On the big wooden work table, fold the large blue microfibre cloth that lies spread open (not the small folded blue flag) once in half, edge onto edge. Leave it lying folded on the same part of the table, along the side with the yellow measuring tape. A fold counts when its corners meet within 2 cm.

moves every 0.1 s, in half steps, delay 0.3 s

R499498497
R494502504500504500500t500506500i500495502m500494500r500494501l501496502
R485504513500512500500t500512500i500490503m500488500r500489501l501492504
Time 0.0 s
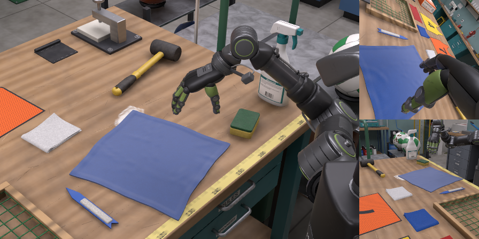C538 R515711519500600500400500494084t516498613i525600610m507602614r489602610l471598591e600710507

R473510525500522500500i500490503m500488500r500489501
R462512533500530500500t500511500i500490502m500488500r500488500l500493503
R456516542502534501500m500499500r500496500l500495502
R453518544502538501500t500509500m500498500r500496500l500495502
R452520546500540500500t500500499i500501500m500497500r500498500l500501500
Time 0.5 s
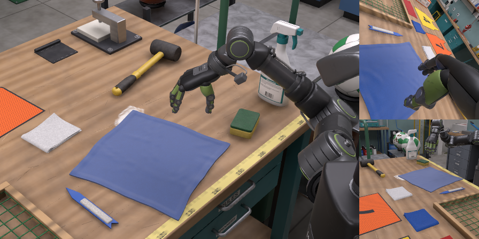C538 R510713524500600499400500508064t516509613i525590613m507590614r489589611l472590595e599708509

R450522545500540500500t500503500i500499500r500497500l500499501
R452524546502540501500i500499500m500495500l500497501
R452524546502540501500i500497500
R453526544502542501500i500500501
R453528544502540501500t500501500i500501500
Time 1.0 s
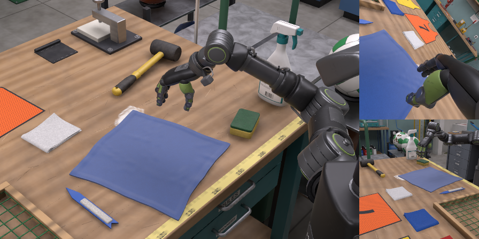C538 R498718536500600499408501540054t516515613i525586613m506585614r489584611l471586596e592702512

R453530544502540501500i500501500
R455530545502540501500t500504499i500499500m500499500
R456532543502542501500t500501500i500498500m500500499
R456534542502542501500m500500499
R457538540502542501500t500498500m500501500
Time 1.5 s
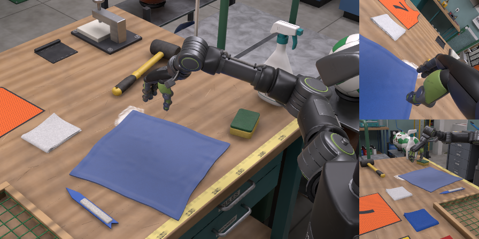C538 R487726548501600499427501569050t516517613i525584613m506583614r489584611l471583597e581696514

R457540540502540501500
R464540534502536501500
R471538529504534502500
R480532519502528501500
R485526513502520501500
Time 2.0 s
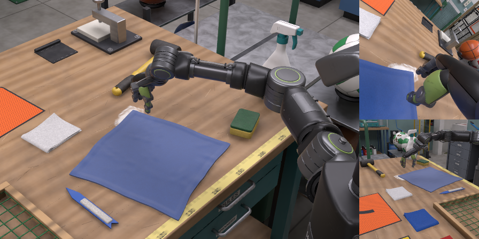C538 R475737559501600499457501591048t516517613i525579614m506584614r489584611l471583597e564689511

R493516506501512503500
hold
hold
hold
hold
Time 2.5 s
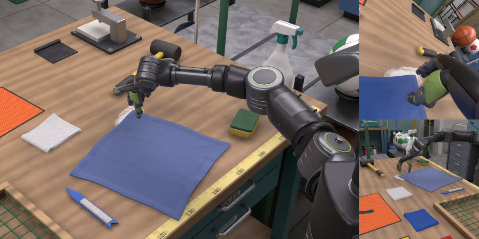C538 R473742562500600500470500595049t516517613i525579614m506584614r489584611l471583597e555688508

hold
hold
hold
R502496496
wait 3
R503500499
R503512499501500498500
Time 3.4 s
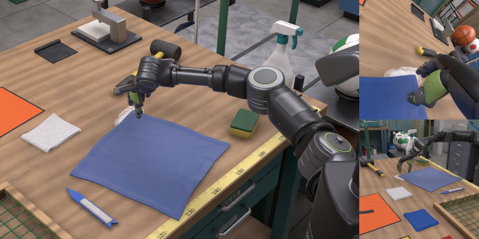C538 R473742561499600500469500595049t516517613i525579614m506584614r489584611l471583597e555688508

R503522499
R503528499
R502526501
R503522499
R503516499
R504512497
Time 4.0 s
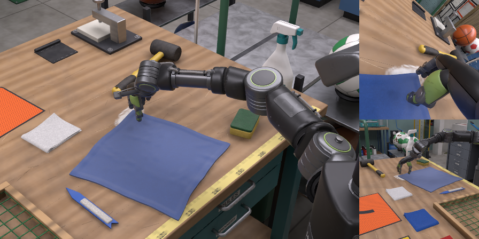C538 R473747562500600500470500595049t516517613i525579614m506584614r489584611l471583597e554689508

R501506498
R501506498m500499500
Ri500504500
R501504498i500505499
Rt500503500i500502500m500497500r500497500l501498500
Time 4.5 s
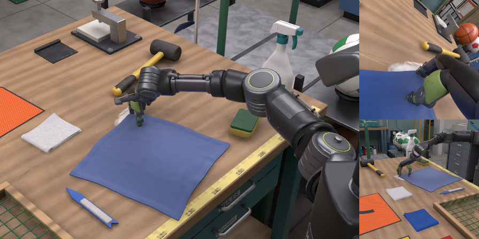C538 R473749562500600500469500595049t516517613i525579614m506584614r489584611l471583597e554690508

R503504495t500505500i500496500m500499500r500492500l501493501
R503504493t501510499i500493500m500498500
R504504491t501515498i500490500m500497500l500496501
R504504491m500496500r500497500l500498501
R504504491t501511498i500493500m500495500r500497500l500498501
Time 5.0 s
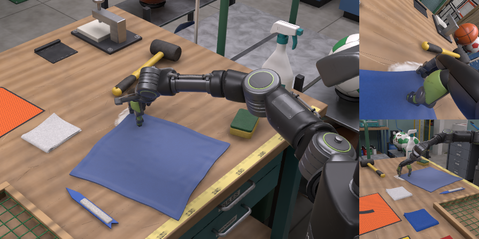C538 R473750562500600500469500595046t516519613i525579614m506583614r489579611l472579598e554690508

R504504491498500499500t501508498i500493499m500494499r500495500l500496501
R504504491t500507498i500494499m500493499r500495500l500495501
R504504491t500506499i500495499m500494500r500495500l500495501
R504504491
R504504491i500497500l500497500
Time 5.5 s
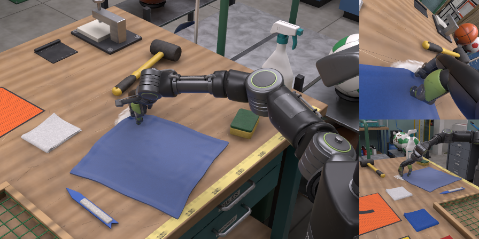C538 R474750560500600500469500595022t517534610i525568613m507577613r489572611l472574599e556690509

R504506491t500502500i500497500m500497500r500498500
R503506488t500503500i500496500m500496500r500497500l500499500
R503504488t500504499i500495499m500495500r500496500l500499500
R505504489t500504499i500495499m500495500r500496500l500499500
R504506491t500504499m500495500r500496500l500498500
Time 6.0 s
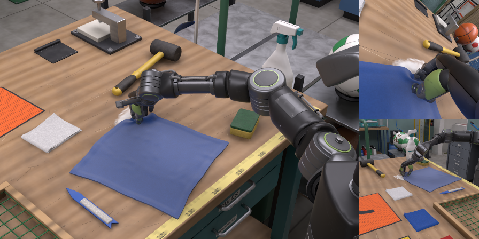C538 R474750558500600501469499595015t517538610i525565613m507574614r489569611l472567599e557690509

R505504489i499496499r500497500
R505504489t500504499m500496500r500497500l500499500
R504506491i499496499r500497500l500498500
Rt501504499i500496499m500497500
R503504495r500498500
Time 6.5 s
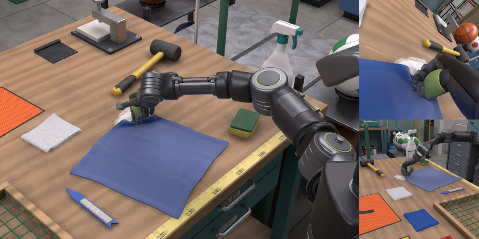C538 R475750556500600500469500595006t517542610i524560612m507568613r489563611l473564599e559690510

Rt501505499i500495499m500497500r500498500l500498500
Rr500498500
Rt501505499i499495499m500497500r500498500l500498500
Rt501506498i499494498r500498500
R501498498500500500500m500497500l500498500
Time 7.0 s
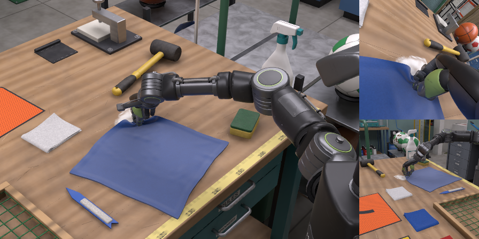C538 R475750556500600500469500595003t517543610i525560612m507565613r489560612l472561599e559690510

R501496498t501507498i500494498r500498500
R504494495m500497500l500498500
R508484493500496500500t501509497i500495498r500498500l500498500
R512470492500490500500m500497500r500498500
R518460491500478500500t501510497i499495499r500498500l500498500
R523454489500468500500t501509497i500497499m500496499r500496500l500497500
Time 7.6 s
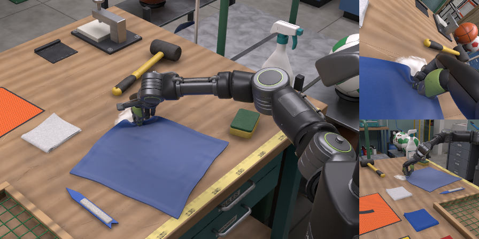C538 R476749555500600500469500595000t517543611i525556611m507562614r489557612l472559599e560690510

R530456488500464500500t502510497m500496499
R534456485500462500500l500498500
R537462482498462499500i499494498m499495499r500498499l500498500
R541466479498460499500t501510497m499494498r500498499
R543472478498460499500
